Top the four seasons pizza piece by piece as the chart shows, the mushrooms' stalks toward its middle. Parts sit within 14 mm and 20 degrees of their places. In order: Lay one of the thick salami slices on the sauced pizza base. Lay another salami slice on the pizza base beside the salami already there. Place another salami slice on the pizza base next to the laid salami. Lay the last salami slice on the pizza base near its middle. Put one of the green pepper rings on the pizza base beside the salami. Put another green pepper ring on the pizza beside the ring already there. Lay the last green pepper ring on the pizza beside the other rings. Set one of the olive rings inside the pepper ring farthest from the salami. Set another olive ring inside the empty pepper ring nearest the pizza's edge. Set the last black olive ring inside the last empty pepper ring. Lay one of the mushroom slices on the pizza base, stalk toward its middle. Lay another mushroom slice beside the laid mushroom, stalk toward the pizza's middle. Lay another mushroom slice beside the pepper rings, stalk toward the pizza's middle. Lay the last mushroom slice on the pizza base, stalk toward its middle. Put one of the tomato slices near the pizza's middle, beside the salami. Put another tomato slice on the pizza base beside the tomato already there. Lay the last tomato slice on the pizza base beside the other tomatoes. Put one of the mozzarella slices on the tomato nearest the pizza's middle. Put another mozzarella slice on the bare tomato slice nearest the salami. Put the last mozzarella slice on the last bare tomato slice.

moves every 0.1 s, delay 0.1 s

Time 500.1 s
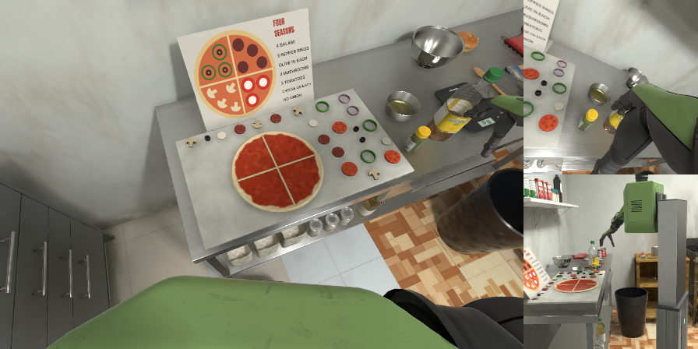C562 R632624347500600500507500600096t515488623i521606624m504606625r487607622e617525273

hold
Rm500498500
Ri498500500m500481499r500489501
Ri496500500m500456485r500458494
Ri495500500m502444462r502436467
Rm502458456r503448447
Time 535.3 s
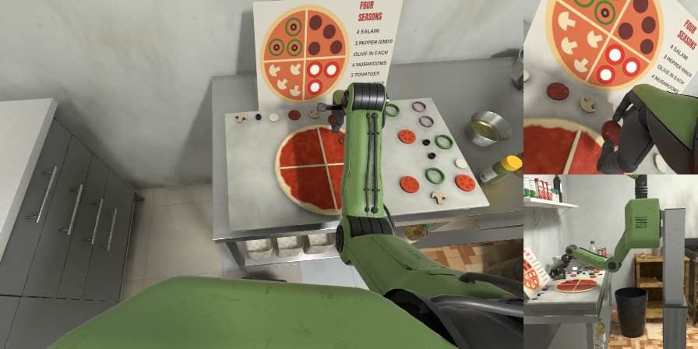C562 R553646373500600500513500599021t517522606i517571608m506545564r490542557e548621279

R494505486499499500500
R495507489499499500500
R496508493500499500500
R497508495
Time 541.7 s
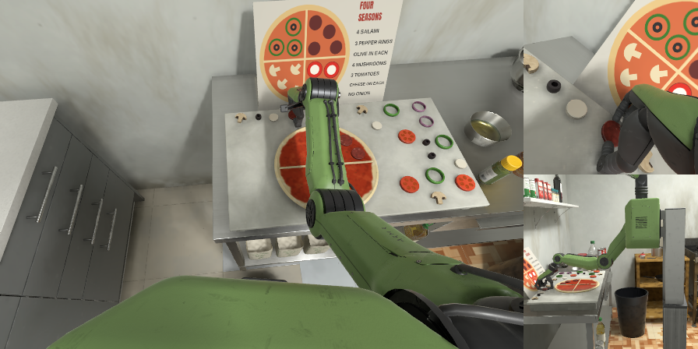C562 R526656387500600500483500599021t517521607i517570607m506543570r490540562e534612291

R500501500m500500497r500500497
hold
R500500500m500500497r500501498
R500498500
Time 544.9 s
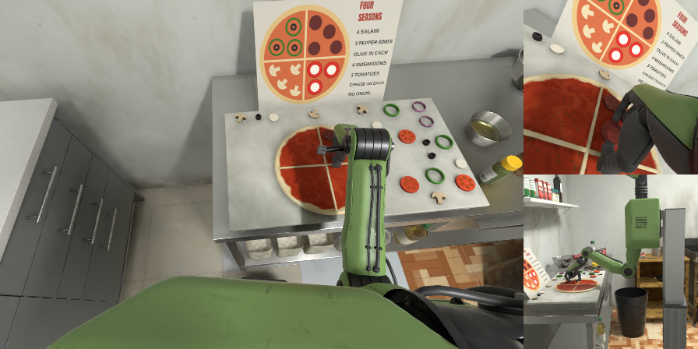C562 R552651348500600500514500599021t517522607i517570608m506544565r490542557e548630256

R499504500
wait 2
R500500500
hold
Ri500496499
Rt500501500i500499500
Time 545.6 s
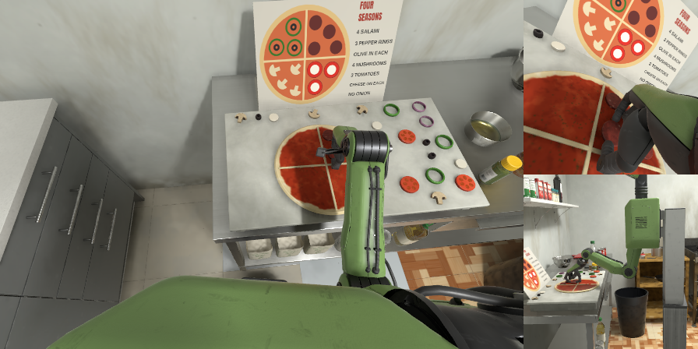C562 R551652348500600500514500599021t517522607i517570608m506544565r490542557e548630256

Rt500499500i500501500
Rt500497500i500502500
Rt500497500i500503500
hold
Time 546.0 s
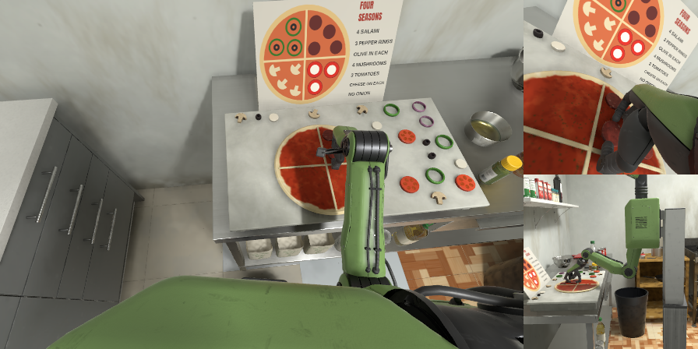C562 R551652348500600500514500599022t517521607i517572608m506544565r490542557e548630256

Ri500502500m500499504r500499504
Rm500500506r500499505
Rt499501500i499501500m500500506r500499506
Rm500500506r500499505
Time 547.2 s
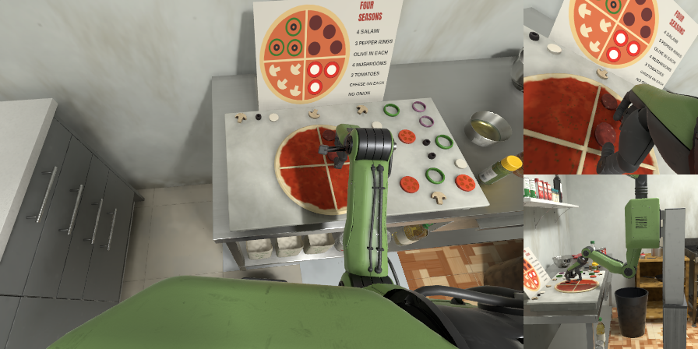C562 R553649348500600500517500599025t516519606i516575608m506544574r490540566e550629256

R515494496500507500500t500498500
R517495495500507500500t500497501i500502500
R519497496500508500500
R522498496500509500500t499497502i499503502
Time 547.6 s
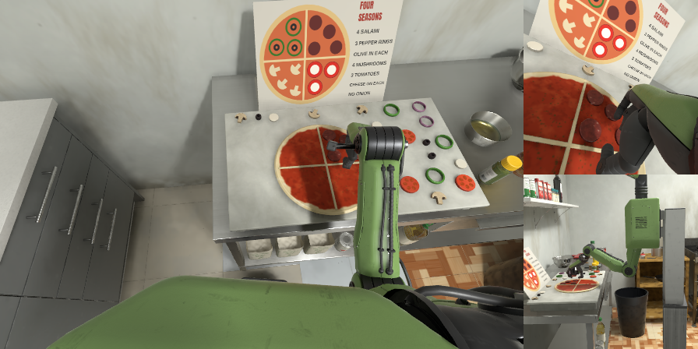C562 R559646346500600500525500597028t516517607i516577607m506544574r490540566e554629255

R524498495500510500500
R526499493500511500500t499498502i499503503
R528499493500512500500
R529498493500513500500t500498503i500502503
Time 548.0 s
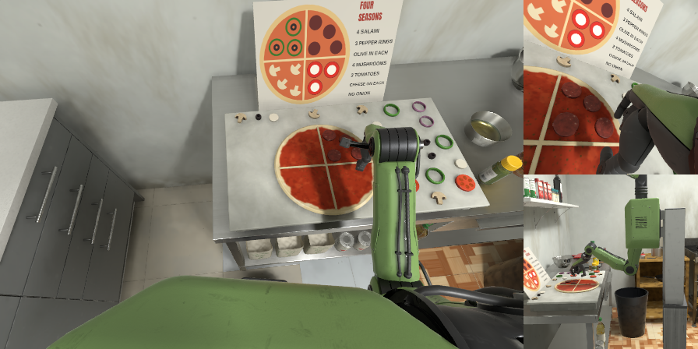C562 R569646344500600501540500592033t515514609i515580610m506544574r490540566e563628254

R530498493499514500500
R531498493499515500500t500498503i500501503
R532498493500515500500i500501502
R532498493500515500500
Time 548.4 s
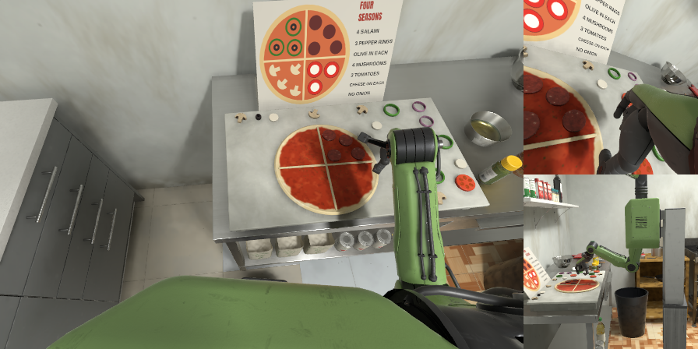C562 R582645341500600500559500581036t515512612i515582613m506544574r490540566e573625252

R531498494500516500500
R530497494500516500500
R528498493500515499500
R527500492500514499500
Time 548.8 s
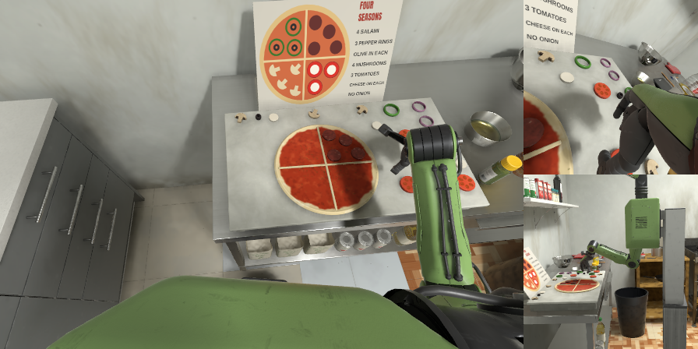C562 R596644338500600500577500564037t515511613i515583614m506544574r490540566e582621252

R525501493500513499500
R523501494500513500500
R521501495500512500500
R519501495500511500500
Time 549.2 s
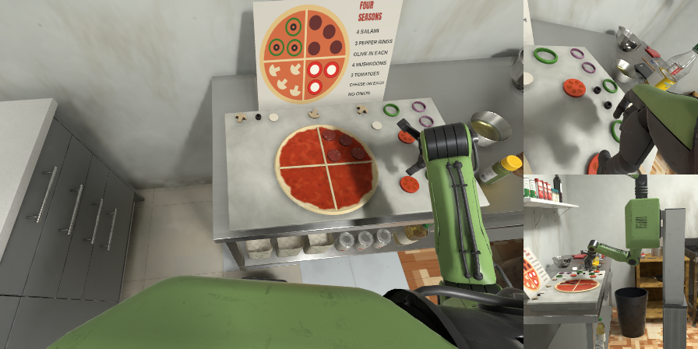C562 R606645335500600500588500547037t515511613i515583614m506544574r490540566e588618251

R517500495500510500500
R515501496500509500500
R513501497500508500500
R511502497500506500500
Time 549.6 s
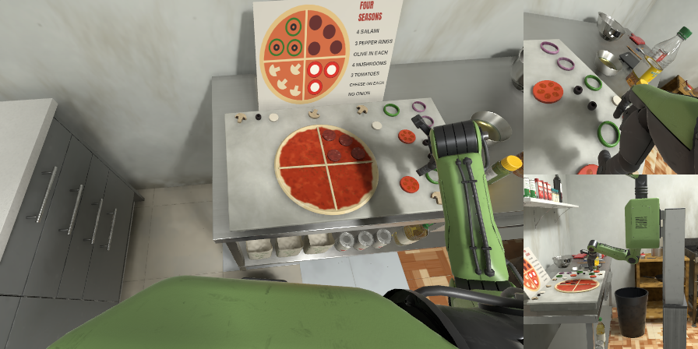C562 R615645333500600500595500531037t515511613i515583614m506544574r490540566e591615252

R508504498500504500500
R506505498
R504505499
R502505500
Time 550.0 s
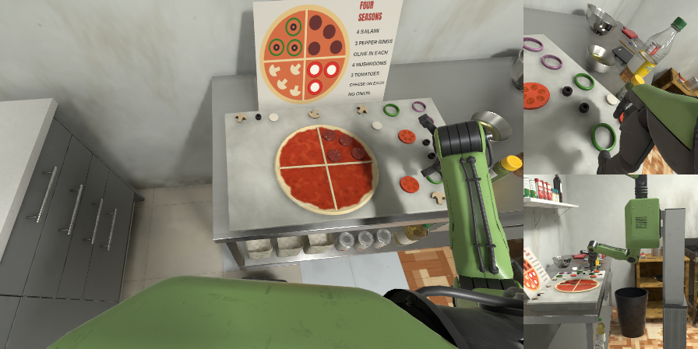C562 R618647332500600500597500526037t515511613i515583614m506544574r490540566e592614252

hold
hold
hold
R500503500500499500500
R500506500500497500500
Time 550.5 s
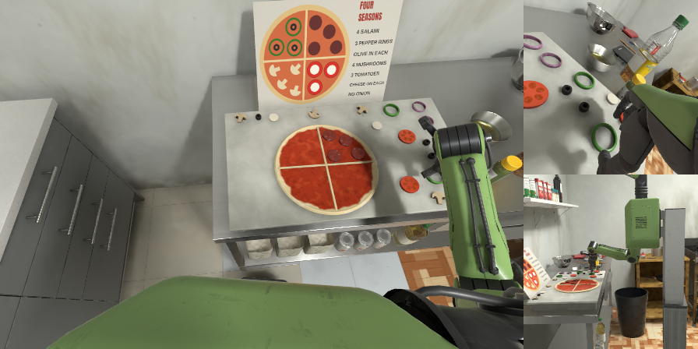C562 R618648332500600500596500526037t515511613i515583614m506544574r490540566e592615252

R501509500500497500500
R501509500500497500500
R500508500500497500500
R500507500500498500500t500502496i500497496
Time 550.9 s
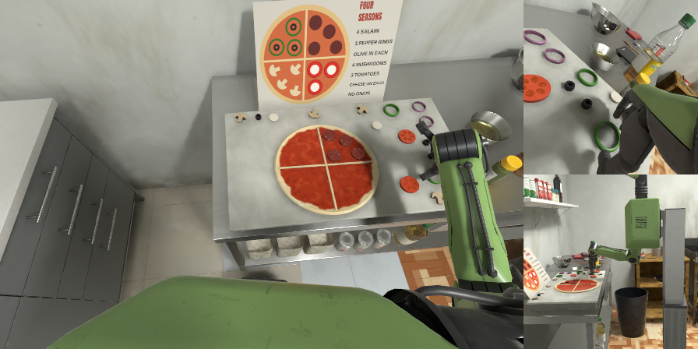C562 R619652332500600500595500530037t515511613i515583614m506544574r490540566e591615251

R500505499500499500500t500503499i500497500r500500499
R499502500t500503496i500497496r499500500
R499502500500499500500t500502500i500498500r500500499
R499502500t500504500i500496499m500500497r500501498
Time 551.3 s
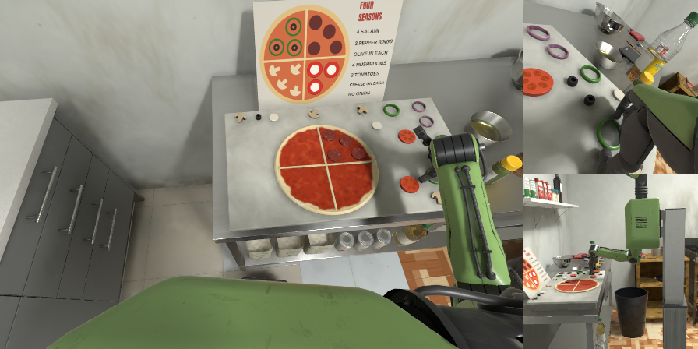C562 R619654332500600500595500532032t515514610i515579611m506544574r490540566e591616250

R500503500500499500500t500499501i500501500m500500501r500500501
R500503500t500502500i500498499m500500499r500500499
R500503499i500498499m500500497r500500497
R500504499500499500500t500502500m500500497r500500497
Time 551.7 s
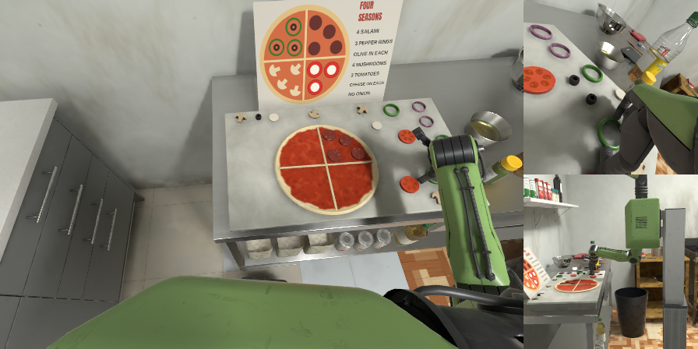C562 R619655332500600500594500534030t515516610i515578611m506544573r490540565e591616249

Rt500502500i500498499m500500497r500500497
Rm500500497r500500497
R501503499t501501500
Rt501502499m500500497r500501497
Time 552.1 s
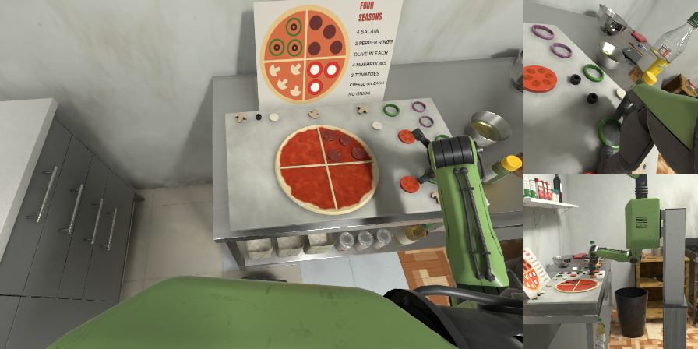C562 R619655333500600500594499534028t515517609i516577610m506544569r490540561e591616249

Ri500498499m500500497
R501502499
R501501499m500501498r500501499
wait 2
R500497500500502500500
R501494500500503500500
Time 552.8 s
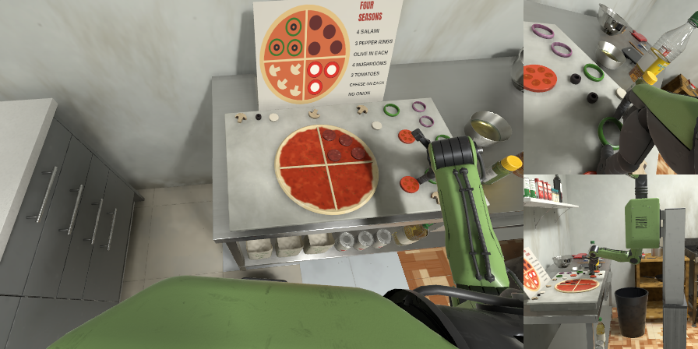C562 R618655332500600500594500534028t515517608i516576609m506545564r490542558e591616249

R499491500500503500500
R497490499
R493490500500499500500
R489490501500497500500
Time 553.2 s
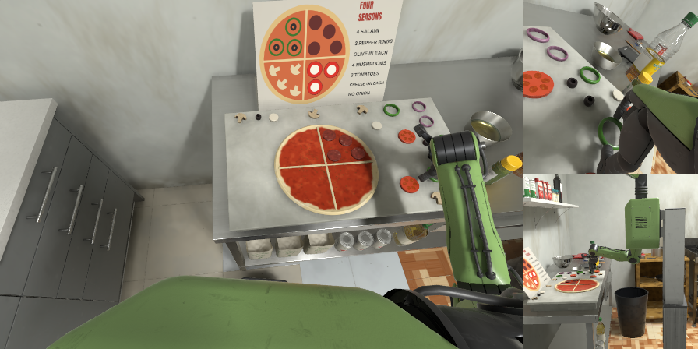C562 R618652332500600500595500531029t515517608i516576609m506545564r490542558e591615250

R486492502500494500500
R483494503500492500500
R481495504500491500500
R479495505500489500500
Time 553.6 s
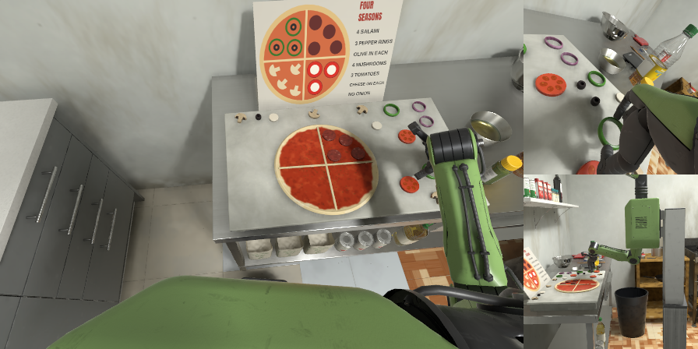C562 R612649333500600500592500539029t515517608i516576609m506545564r490542558e590616250

R477496506500488500500
R476497505500487500500
R474498506500486500500
R472498507500486500500
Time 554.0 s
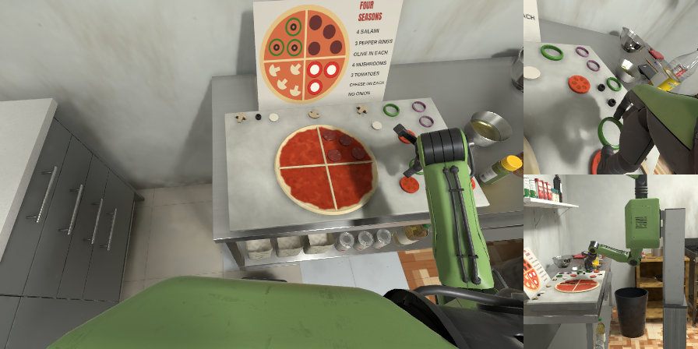C562 R603647335500600500584500555029t515517608i516576609m506545564r490542558e586619249

R471497506500485500500
R471498505500485500500
R469499506500485500500
R468499507500485501500
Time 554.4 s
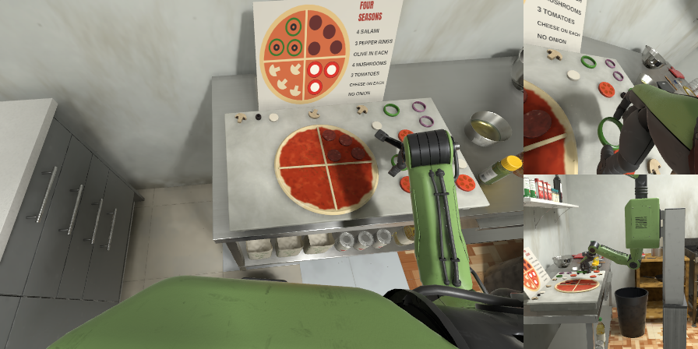C562 R589646338500600500567500574029t515517608i516576609m506545564r490542558e577624250

R467499507500485501500
R466500505500485501500
R466500505500485500500
R466501506500485500500
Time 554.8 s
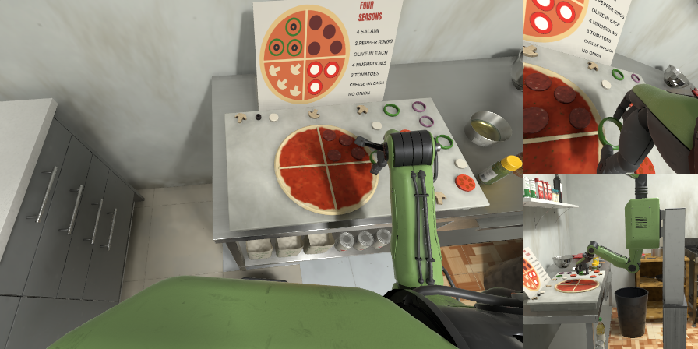C562 R576645340500600500551500586029t515517608i516576609m506545564r490542558e569626251

R467501507500486500500
R468500507500486500500
R470500507500487500500
R471500506500488500500
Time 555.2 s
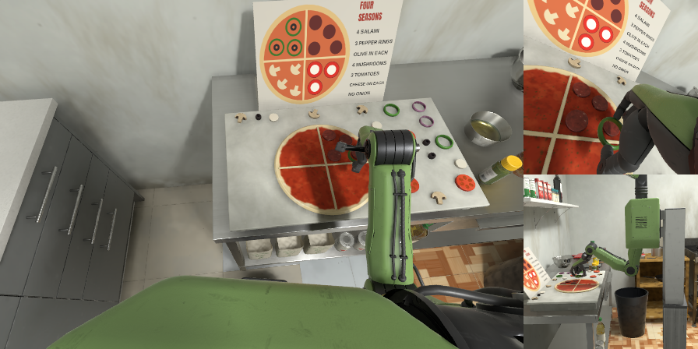C562 R562645343500600500530500595029t515517608i516576609m506545564r490542558e557629253

R473500506500489500500
R475500506500490500500
R477500505500490500500
R478501504500491500500
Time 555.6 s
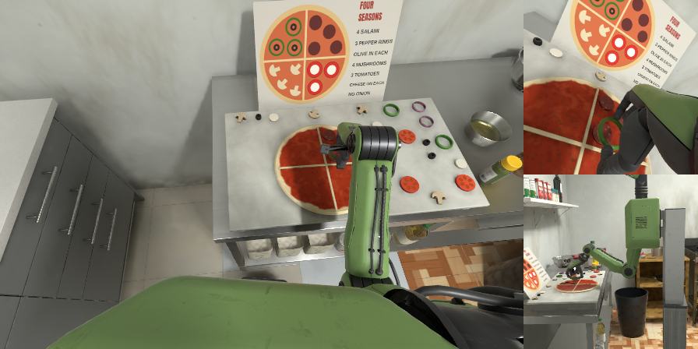C562 R551645346500600500513500599029t515517608i516576609m506545564r490542558e547630256

R479502504500492501500
R480502503500493501500
R483503502500493501500
R485505502500494500500
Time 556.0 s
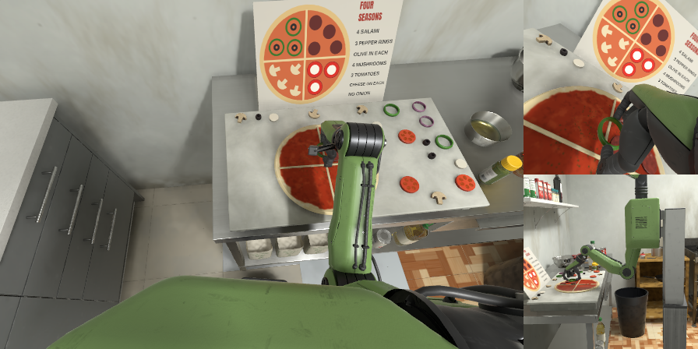C562 R541646348500600500499500600029t515517608i516576609m506545564r490542558e539629258

R488507502500496500500
R491508502500497500500
R494508501
R496507500500499500500
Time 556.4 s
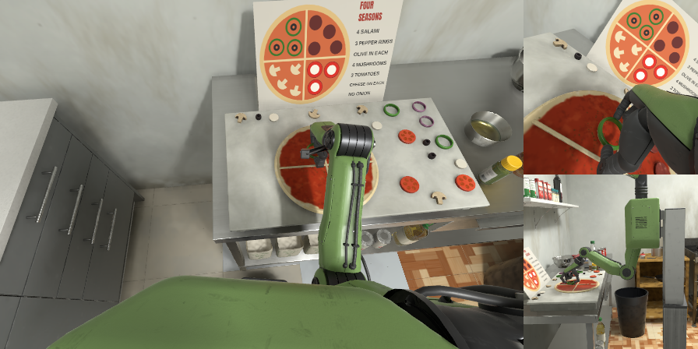C562 R536649349500600500493500600029t515517608i516576609m506545564r490542558e535629258

R498506500
R499505500
hold
hold
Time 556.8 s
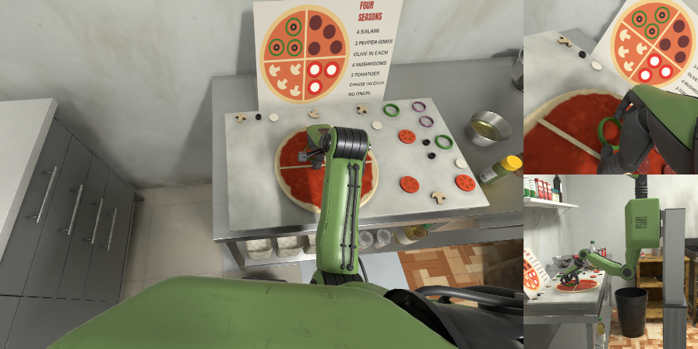C562 R536652349500600500492500600029t515517608i516576609m506545564r490542558e535629257

hold
R500498500t500501500i500499500
R500496501t500501500i500499500
R500495501t500499502i500501503
R500495501t499498503i499503504
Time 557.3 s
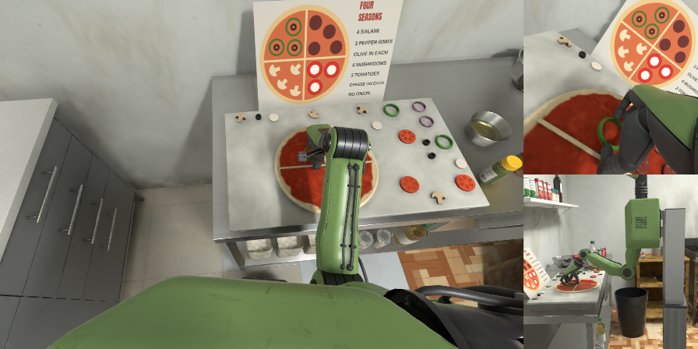C562 R536651349500600500492500600029t515517609i516576609m506545564r490542558e535629257

R500496500i500502504
Rt500498502i500502502m500500501r500500501
R500500500t500497502i500502501m500499505r500499504
Ri500502500m500500506r500499505
